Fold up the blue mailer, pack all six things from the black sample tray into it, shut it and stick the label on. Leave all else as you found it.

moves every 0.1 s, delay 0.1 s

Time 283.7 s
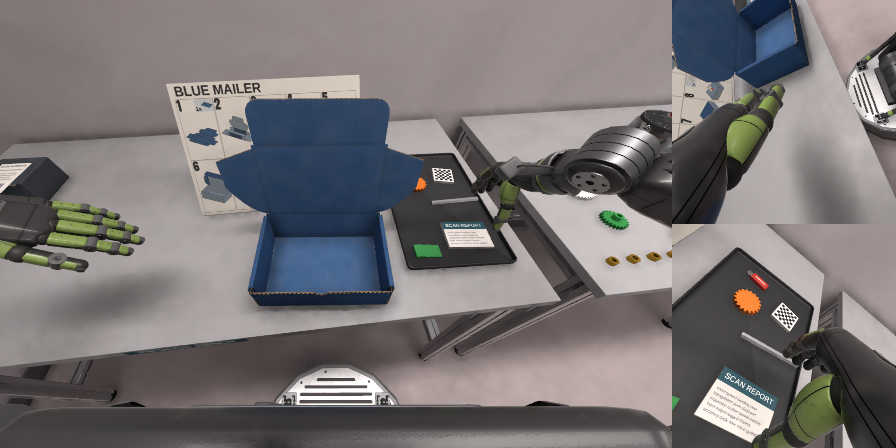C552 R579597340500600500499500600090t515494624i521599625m504599625r487600622l472599605e630553257 L394582295487599495407486467029t555396574i527357597m504347602r483355598l460378585e366561227 E500552

Rt500498500i501503500m501502500r500483499l501495502
Rt500496499i502505499m502505500r501456487l503471503
Rt500495499i502505499m502506500r502446462l507444485
Rt500496499m502505500r502461450l506448461
Rm501503500l503471455
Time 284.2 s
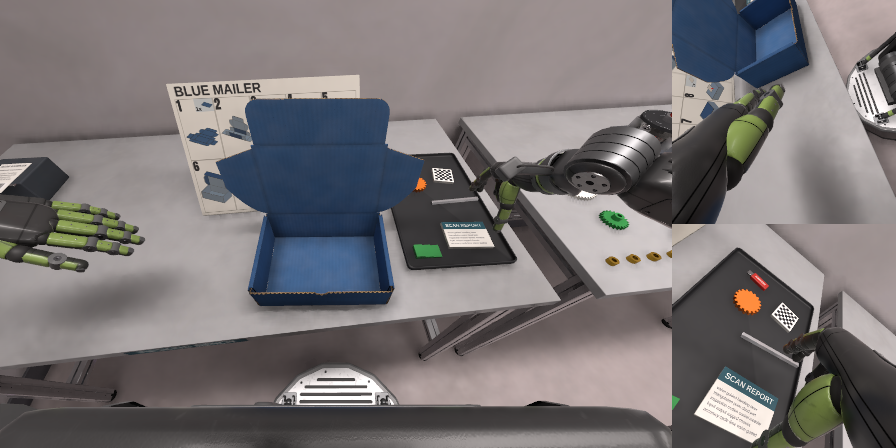C552 R579597340500600500499500600096t515489623i523606624m506604625r489547596l477553601e630553257 L395582295487599495407486467029t555396574i527357597m504347602r483355598l460378585e366561227 E500552

Rr501497485
hold
Rt500504501i500496501m500495500r500500496l501502495
R500503500i500495501
R499508499t500504501i500494501l500501498
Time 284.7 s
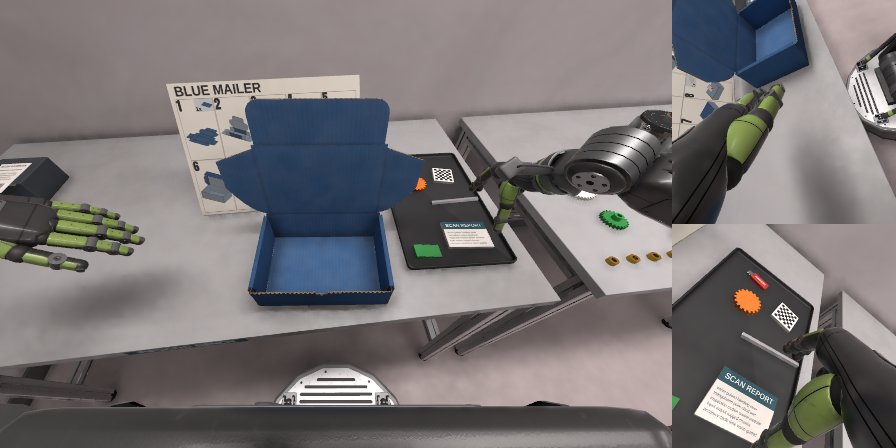C552 R579597340500600500499500600096t515490624i523603625m506604626r490540568l479539561e630553257 L395582295487599495407486467029t555396574i527357597m504347602r483355598l460378585e366561227 E500552

R498514497t500504501i500498501m500499500
R498518496t500511502i500496501m500497500r500501498l500500499
R499521497t500503501i500499500m500499500r500500499l501500500
R500523499t500508501i500495500m500496500r500500498l501500499
R500522500t500513501i500493501m500493500r500500497l500500497
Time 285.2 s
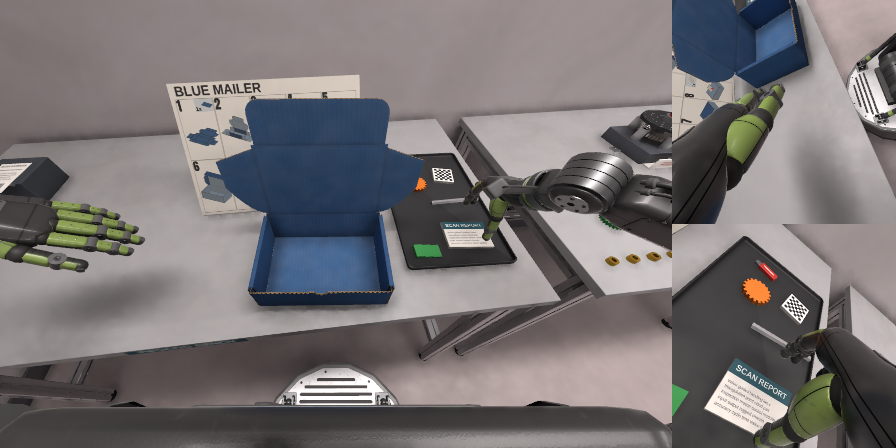C552 R578606338500600500499500600086t515498626i523598626m506600625r490540566l479539559e630554257 L395582295487599495407486467029t555396574i527357597m504347602r483355598l460378585e366561227 E500552

R499519499t500514501m500493500l500500497
R499515499t500491498i501504499m500502500r500500502l500500501
R500511500r500500502l500500502
R501506500r500500502
Rr500500501l500500501
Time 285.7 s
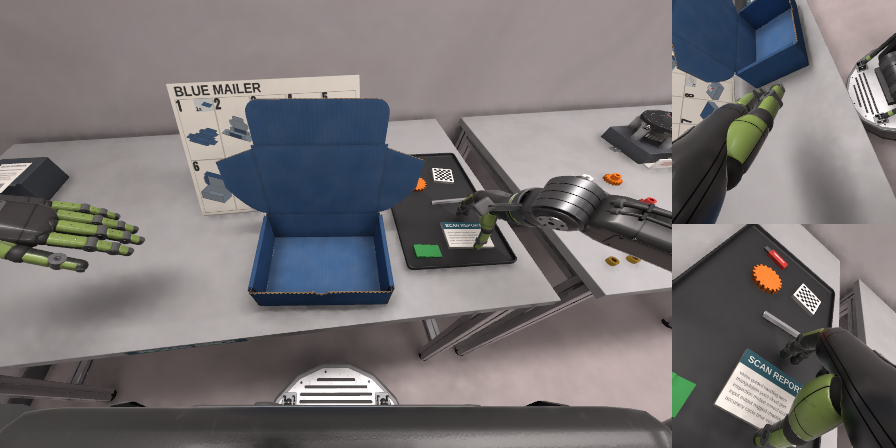C552 R578615338500600500499500600087t515496625i524598625m506598626r490540565l478539559e630556258 L395582295487599495407486467029t555396574i527357597m504347602r483355598l460378585e366561227 E500552

Rm500501500
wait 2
R500501500
R501502500
R501503500
R500502500
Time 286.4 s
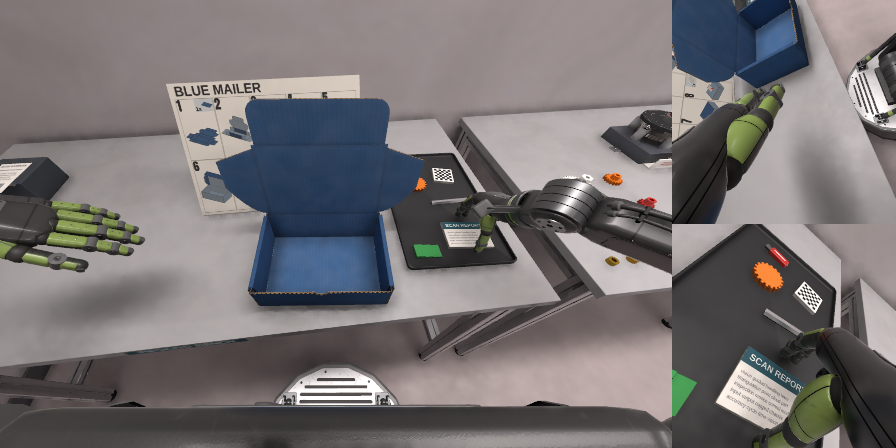C552 R578616338500600500499500600089t515495624i524599625m506599626r490540566l478539559e630557257 L395582295487599495407486467029t555396574i527357597m504347602r483355598l460378585e366561227 E500552

R500502500
R500502500
R500502500501500500500
R500502500
R501503499
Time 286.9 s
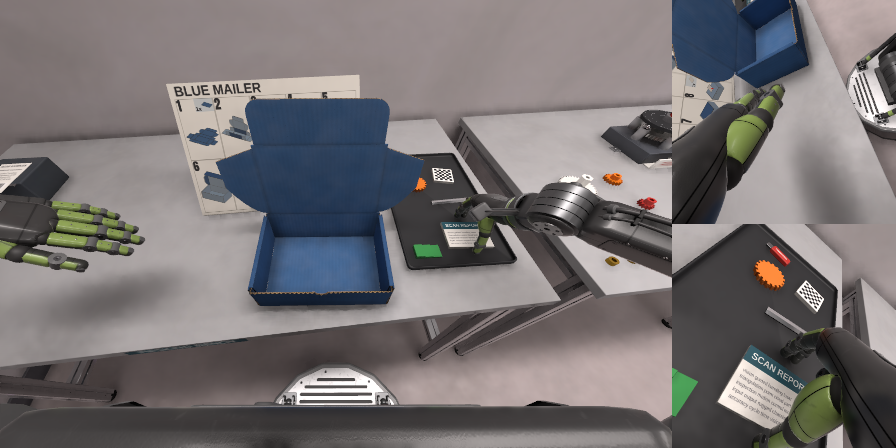C552 R578617338500600501498499600089t515495624i524599625m506599626r490540566l478539559e630557258 L395582295487599495407486467029t555396574i527357597m504347602r483355598l460378585e366561227 E500552

R500503500
R500502500
R499502500
R500502500
R500502500
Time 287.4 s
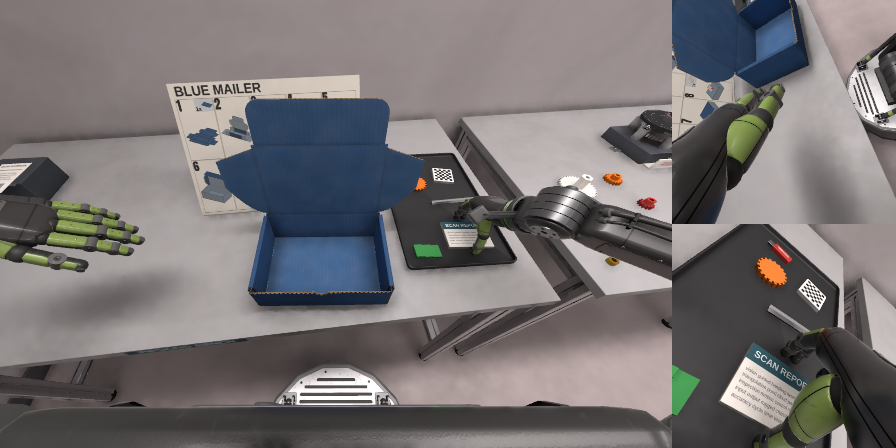C552 R578619338500600501498499600089t515495624i524599625m506599625r490540566l478539559e630557258 L395582295487599495407486467029t555396574i527357597m504347602r483355598l460378585e366561227 E500552

R501502500
R500499500
hold
hold
hold
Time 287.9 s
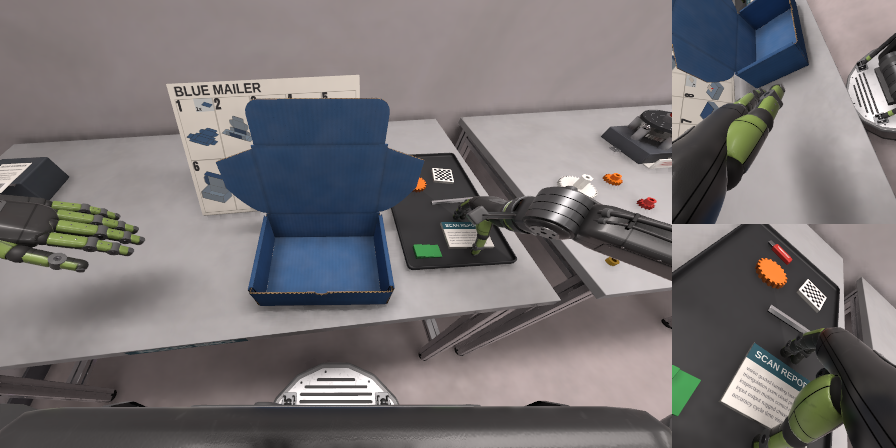C552 R577619338500600501499499600089t515495624i524599625m506599625r490540566l478539559e630558258 L395582295487599495407486467029t555396574i527357597m504347602r483355598l460378585e366561227 E500552

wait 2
Rt500505500i500495500m500495500
hold
Rt500505500i500495500
Rt500505500i500495500m500495500
Rt500505500i500495500m500495500
Rt500505500i500495500m500495500
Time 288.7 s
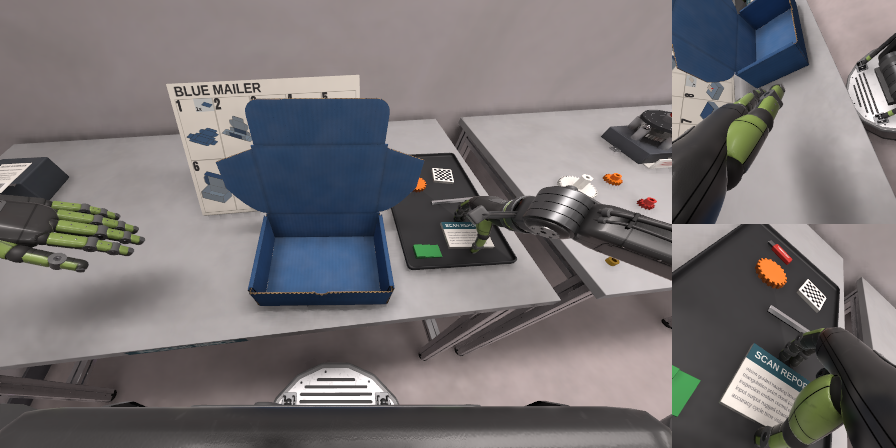C552 R577619338500600501499499600077t515501624i524592625m506594625r490540566l478539559e630557258 L395582295487599495407486467029t555396574i527357597m504347602r483355598l460378585e366561227 E500552

Rt500501500i500495500m500495500
R501500500i499500500m500495500
Rm500499500
R501501500t500508500i500498500r500500499
Rt500514500i500494500m500497499r500500497l501500498
R500501500t500517500i500492500m500494499
